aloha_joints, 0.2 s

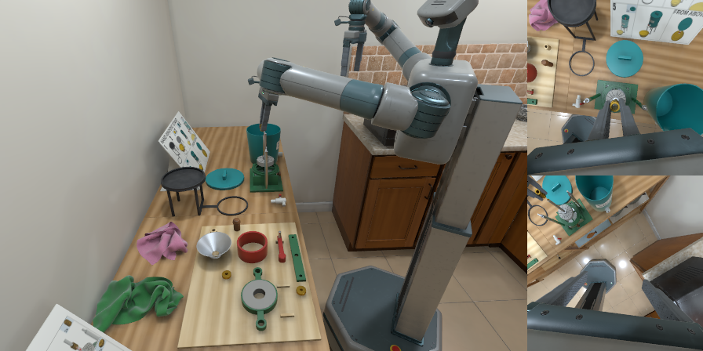R joints 121 55 -79 126 -53 108 -91, 395 -274 514, 0 0 -100, -19 -98 0, 128. L joints 101 9 -102 78 -87 86 -67, 695 15 293, 13 13 -98, 72 -69 1, 20. Torso joints 846. Base. Camera 93 1114 771, 41 -76 -51, -88 -47 -1
[1.759, 0.165, -1.773, 1.353, -1.525, 1.508, -1.167, 0.15, 2.107, 0.968, -1.372, 2.195, -0.928, 1.882, -1.591, 1.00, 0.846, 0.000, 0.000, 0.000]

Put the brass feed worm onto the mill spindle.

[1.755, 0.159, -1.773, 1.346, -1.516, 1.515, -1.170, 0.00, 2.107, 0.968, -1.372, 2.195, -0.928, 1.882, -1.591, 1.00, 0.846, 0.000, 0.000, 0.000]
